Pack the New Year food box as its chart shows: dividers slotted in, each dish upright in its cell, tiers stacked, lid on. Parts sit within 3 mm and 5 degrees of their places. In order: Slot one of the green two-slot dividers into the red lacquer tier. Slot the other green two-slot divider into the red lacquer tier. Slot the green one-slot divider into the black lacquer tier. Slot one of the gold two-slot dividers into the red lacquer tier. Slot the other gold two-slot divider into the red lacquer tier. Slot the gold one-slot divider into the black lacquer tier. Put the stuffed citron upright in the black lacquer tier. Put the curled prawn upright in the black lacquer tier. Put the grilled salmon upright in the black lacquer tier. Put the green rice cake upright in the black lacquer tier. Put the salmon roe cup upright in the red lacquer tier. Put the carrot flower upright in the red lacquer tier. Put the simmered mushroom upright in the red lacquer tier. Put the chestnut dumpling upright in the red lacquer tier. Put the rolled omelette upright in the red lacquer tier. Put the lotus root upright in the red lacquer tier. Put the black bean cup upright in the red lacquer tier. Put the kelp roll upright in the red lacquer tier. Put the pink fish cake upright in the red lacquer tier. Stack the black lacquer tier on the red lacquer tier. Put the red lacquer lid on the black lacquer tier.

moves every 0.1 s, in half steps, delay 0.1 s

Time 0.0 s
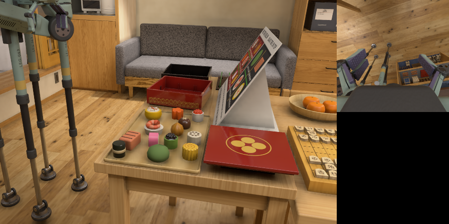C521 R398534524500600500454500411120e320516538

hold
B502498501
B508493505
B517487510
B526480514
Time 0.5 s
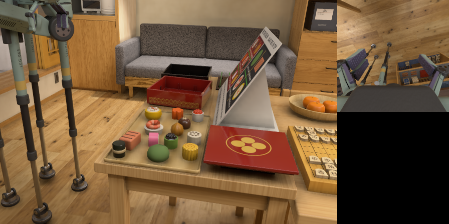C521 R401534521500600500456500410120e323516534

B533475518
B539470522
B543467525
B548463528
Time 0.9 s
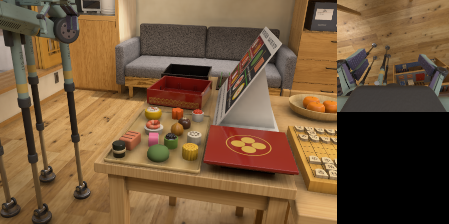C521 R417534507500600500461500408120e338516515

B550462529
B552461529
B552460529
B550462529
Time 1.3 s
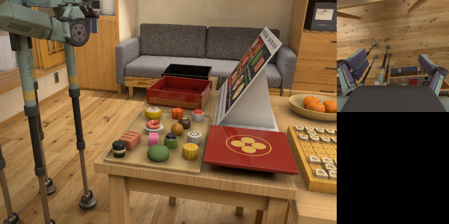C521 R440534490500600500470500405120e360516491

B545465526
B541469523
B536472521
B529477517
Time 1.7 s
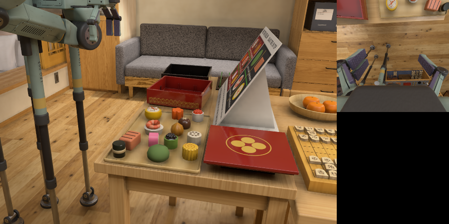C521 R459534478500600500477500403120e380516473

B521483513
B512490507
hold
hold
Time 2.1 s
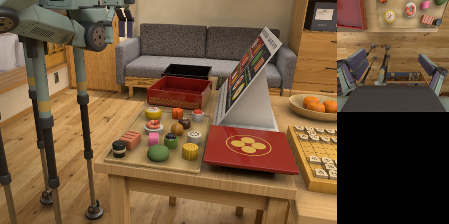C521 R466534474500600500479500402120e387516467

hold
hold
hold
hold
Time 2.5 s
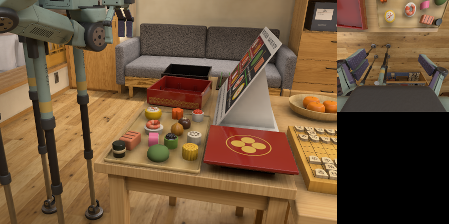C521 R466534474500600500479500402120e386516467

R502502504
R523512521e501470510
R544524540e508442519
R553530552e524446510
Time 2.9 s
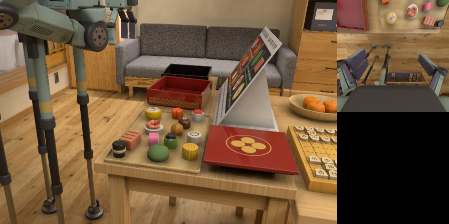C521 R471537478500600500479500402120e387510469

R552532557
R552532557
R554530558e561496476
R554528558e571508470
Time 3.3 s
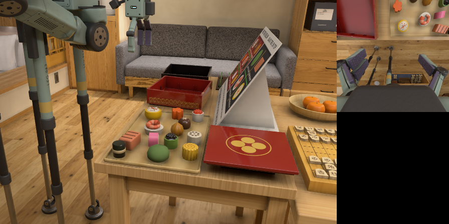C521 R482544490499600500479500402120e398505466

R553530560
R551532559
R551532559e576494485
R554532558
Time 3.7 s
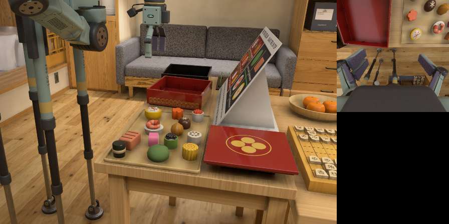C521 R493550503499600500479499402120e414504462

R552532557e587510487
R550532556e592522487
R550532556
R550530556501502498500e592524499
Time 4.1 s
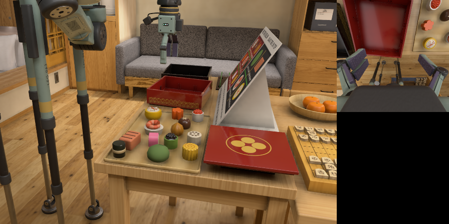C521 R504557515499600500479500402120e433506460

R550526553e588530501
R533516531
R510506511
hold
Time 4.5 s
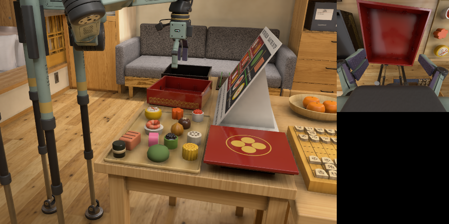C521 R511561522500600500478500402120e446509461

hold
R507500532500488500495
R514498567500476500490
R517500585500472500500
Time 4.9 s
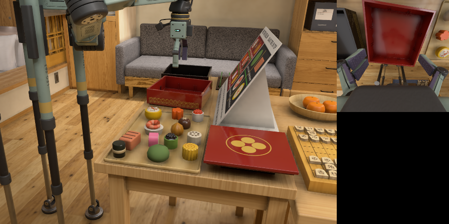C521 R512561529500600500487500401116e452509462

R516502582500474500489e574486532
R513502583500472500500e579496536
R513502583501472498495e587522534
R515502581503474499500
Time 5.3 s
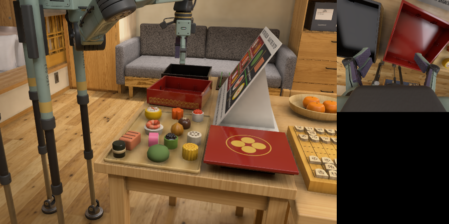C521 R516561547500600500507500400100e470509470

R513502583502474501495
R514502585500472500500
R516500586501472498496
R514500585501474498500
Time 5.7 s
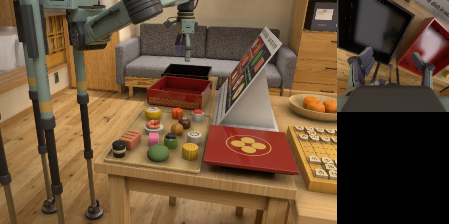C521 R519562566500600500527500404090e487509482

R511498579501474498500
R507498546501484498500
R502500515
hold
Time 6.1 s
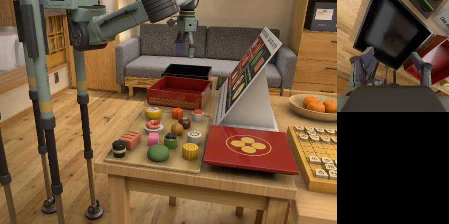C521 R521561577500600500539500408090e495509491

hold
R523504500500486500491e504506505
R544508501500470500482
R552510503499464502500
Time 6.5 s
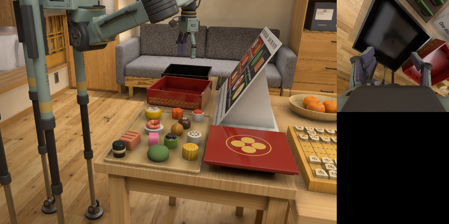C521 R525562577500600500548500412082e496511492

R552510503500464500481
R552512503500464500500e520520514
R551512500501464498490
R550512502501464498500
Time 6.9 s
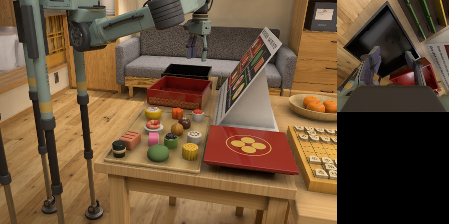C521 R536565577500600500570501429057e500516495

R554512504500462500488
R552512506500464500500
R550510506499464497487e516510524
R551510505499464497500
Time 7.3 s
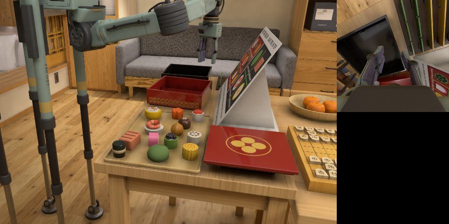C521 R548567578499600500587501451039e505521500

R551512505501464498487
R552512506501464498500
R550510506500466500500
R529506506498480499500
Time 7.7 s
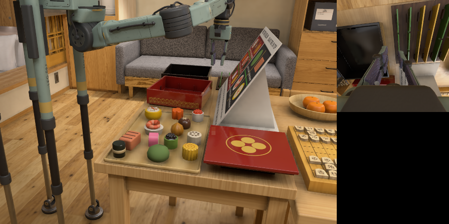C521 R559570579499600500597501476026e509524506

hold
hold
R501500498501500498500
hold
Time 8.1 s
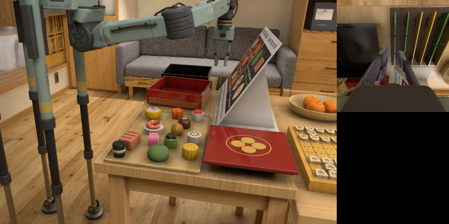C521 R560570579500600500598500479026e509524507

R500500500
hold
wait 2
R499498502
Re499492502
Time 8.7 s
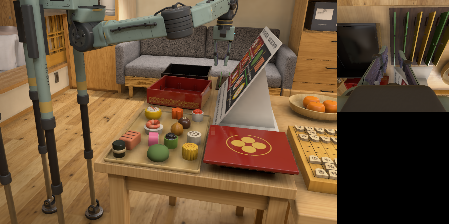C521 R560570580500600500598500479026e509524506

hold
hold
hold
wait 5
R506524501500498500495
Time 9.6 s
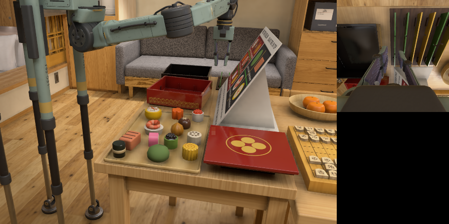C521 R560570580500600500598500479026e509523507

R510548503
R509554505500498500500
R502544504
R500536500e500512496
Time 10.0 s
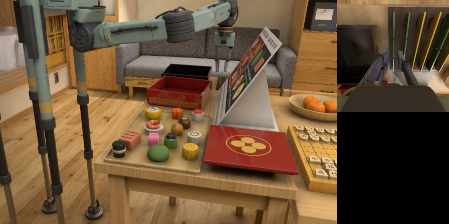C521 R561579581500600500598500480021e510529507

R501534498
R503522499
hold
hold
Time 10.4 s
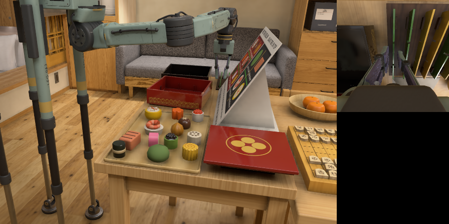C521 R561585580500600500598500480021e510531506

hold
hold
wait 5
R498510499
R498518499
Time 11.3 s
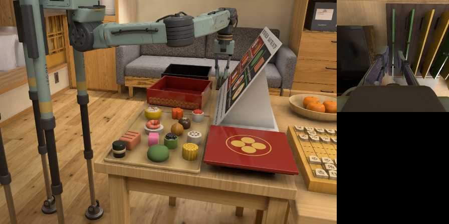C521 R561585580500600500598500480021e510531506

R500516500
hold
hold
R500500500500500500479
hold
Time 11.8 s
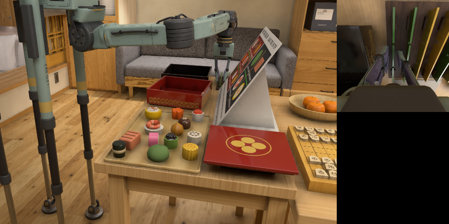C521 R561587580500600500598500480021e510532506

hold
hold
hold
hold
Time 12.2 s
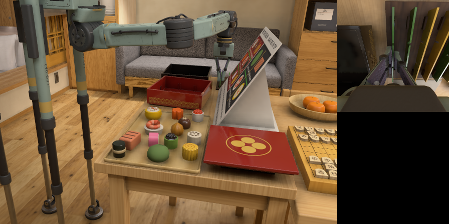C521 R561587580500600500598500480004e510532506

hold
hold
hold
hold
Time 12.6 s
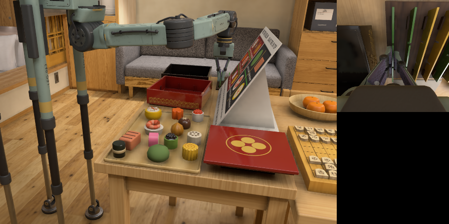C521 R561587580500600500598500480003e510532506

hold
hold
R498478499
R498452499
R497428501e497460505
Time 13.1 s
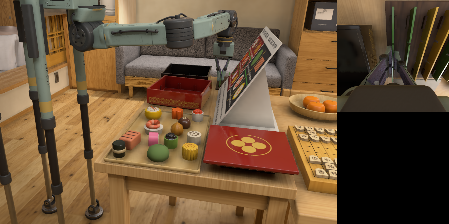C521 R561584580500600500598500480003e510530506

R498418496
R487430478
R472458458499502502500
R462480440e466490440
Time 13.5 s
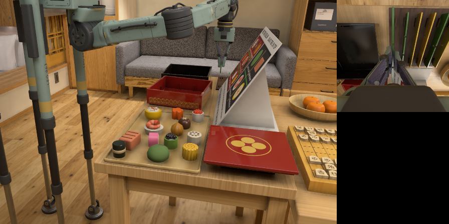C521 R559569577500600500598500480003e507523503

R454494428502504501500
R452502425e449502425
R450506424499504502500
R450504424499504502500
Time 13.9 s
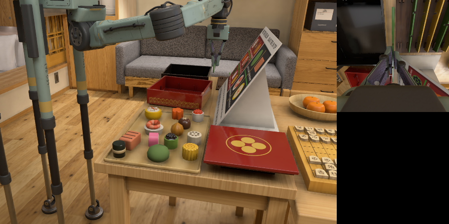C521 R549568562501600501597500477003e496523487

R449504421499504502500
R450502416499504502500e432500434
R451500419499504502500e419470440
R449500421501504503500e415472444
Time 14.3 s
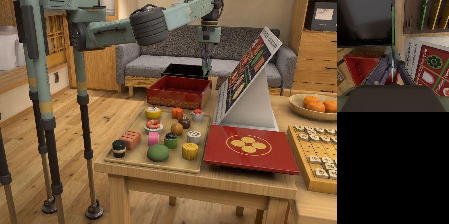C521 R538568544501600500597499474003e481522472

R448502420501504503500
R451500422499504502500
R454502428499504502500e426510460
R465510446
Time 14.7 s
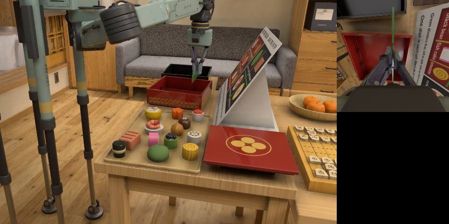C521 R527568528500600500596500472003e464523462

R480514467
R492512486
hold
hold
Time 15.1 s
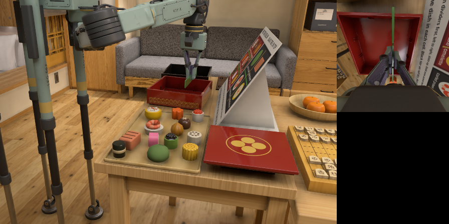C521 R523571521499600500596501471003e459525460

hold
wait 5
R499504497501502498500
R499510495
R496514491500502500500
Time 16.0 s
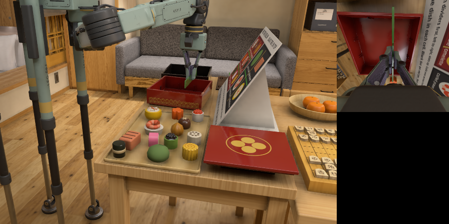C521 R523571521500600501595500470003e458526459

R496514491498502499500
hold
hold
R500500500
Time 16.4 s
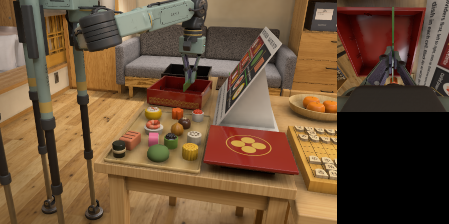C521 R523573520500600500595500469003e457527459

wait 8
R498502499
R498504499502502501500
hold
hold
hold
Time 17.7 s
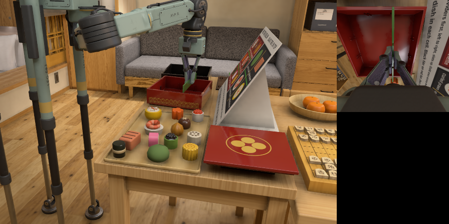C521 R522574520500600501595500468003e457527459

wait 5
R498500499500498500500
R498502499
R500506500
R500512500
R500514500
